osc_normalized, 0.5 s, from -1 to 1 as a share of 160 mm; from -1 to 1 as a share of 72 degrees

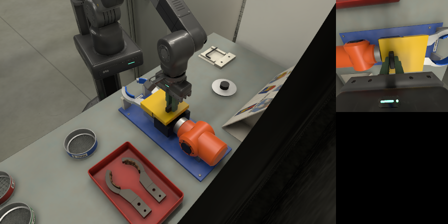R 609 17 126, 0 0 -100, -97 -25 0, 13. Base. Camera 1059 -277 723, -55 34 -76, 51 86 2

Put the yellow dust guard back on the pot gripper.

[-0.001, 0.019, -0.020, 0.000, 0.001, 0.007, 1.00, 0.000, 0.000, 0.000]
